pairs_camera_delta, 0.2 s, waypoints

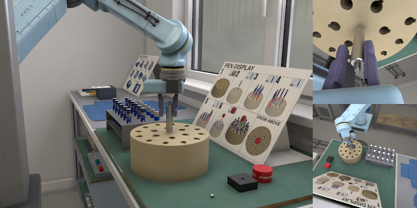R 45 21 807, 0 98 20, 100 1 -9, 26. Camera 350, 0 -98 -20

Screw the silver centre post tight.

position x=+1 y=+0 z=+0 rotation rx=+0.0 ry=-0.3 rz=-0.1
